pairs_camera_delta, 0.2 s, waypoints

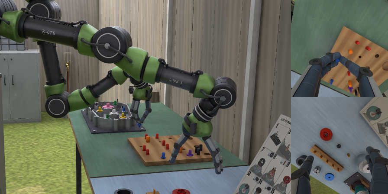R 149 199 1209, -3 98 20, 90 11 -42, 126, tips 0 -75 146, 12 74 147, -12 74 147. L -22 95 1728, -9 98 15, 79 -2 62, 0, tips 0 9 145, 12 -6 146, -12 -10 147. Base. Camera 567, 3 -98 -20

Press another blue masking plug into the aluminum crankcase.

R: position x=+0 y=+0 z=+0 rotation rx=-0.1 ry=+0.0 rz=+0.0 | L: position x=-16 y=-22 z=+62 rotation rx=+0.6 ry=-8.4 rz=-1.3 thumb thumb_x=+0 thumb_y=-3 thumb_z=-1 index index_x=+0 index_y=+2 index_z=-1 middle middle_x=+0 middle_y=+4 middle_z=-1 | base forward=+0 left=+0 turn_left=+0.0
